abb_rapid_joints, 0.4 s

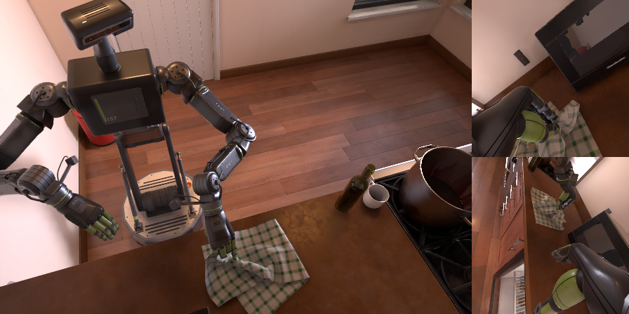R joints 70 47 -54 114 77 -78 4, 470 -131 1083, 7 -5 -100, 57 82 0, 96, tips 15 -12 123, 21 106 124, 4 106 125, -13 107 122, -28 104 102. L joints 63 35 -52 91 31 -72 47, 653 196 1045, 26 -3 -97, -96 -6 -26, 0, tips 15 -36 125, 22 -51 126, 3 -52 126, -12 -47 122, -27 -90 109. Torso joints 469. Camera 929 140 1946, -55 20 -81, 30 95 3
T_ROB_R: MoveAbsJ [69.8,46.8,-53.7,113.5,77.1,-78.1,3.6], vmax, fine, tool0;
T_ROB_R: g_MoveTo 96.0;
T_ROB_R: Set_thumb [15.0,-12.0,123.1];
T_ROB_R: Set_index [21.1,105.7,124.2];
T_ROB_R: Set_middle [4.0,106.3,125.3];
T_ROB_R: Set_ring [-12.5,106.8,121.6];
T_ROB_R: Set_little [-28.2,104.4,102.2];
T_ROB_L: MoveAbsJ [62.5,35.1,-51.8,90.7,30.7,-71.7,47.1], vmax, fine, tool0;
T_ROB_L: g_MoveTo 0.0;
T_ROB_L: Set_thumb [15.0,-36.3,125.4];
T_ROB_L: Set_index [21.8,-50.7,125.8];
T_ROB_L: Set_middle [3.4,-51.7,125.9];
T_ROB_L: Set_ring [-12.0,-47.3,122.0];
T_ROB_L: Set_little [-27.3,-90.3,108.8];
Set_torso [468.8];

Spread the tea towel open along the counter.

T_ROB_R: Set_thumb [14.9,-11.9,123.1];
T_ROB_R: Set_index [21.1,105.6,124.3];
T_ROB_R: Set_middle [3.9,106.2,125.3];
T_ROB_R: Set_ring [-12.6,106.7,121.6];
T_ROB_R: Set_little [-28.2,104.3,102.2];
T_ROB_L: MoveAbsJ [61.1,41.6,-49.6,88.5,43.1,-56.2,29.4], vmax, fine, tool0;
T_ROB_L: Set_thumb [15.9,-52.3,120.0];
T_ROB_L: Set_index [20.4,-42.0,122.1];
T_ROB_L: Set_middle [3.9,-47.4,123.8];
T_ROB_L: Set_ring [-12.1,-47.9,121.9];
T_ROB_L: Set_little [-27.5,-89.9,109.0];
